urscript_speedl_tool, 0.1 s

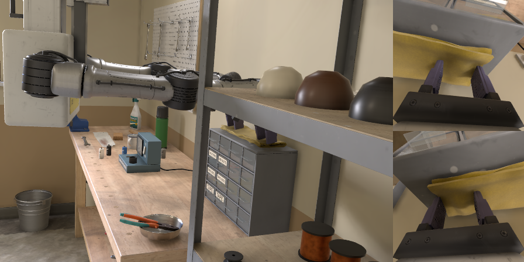R 264 280 1390, 21 97 9, -36 -1 93, 55. L 176 279 1618, 21 97 8, -36 0 93, 55. Base. Camera 608, 1 19 98, 100 -7 0

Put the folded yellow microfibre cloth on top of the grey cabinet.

speedl(in_tool([-0.010, -0.002, -0.040, 0.00, 0.00, 0.00]), a=5) # right
rq_move(106) # right
speedl(in_tool([-0.009, 0.001, -0.040, 0.00, 0.00, 0.00]), a=5) # left
rq_move(107) # left
set_base([0.000, 0.000, 0.00])
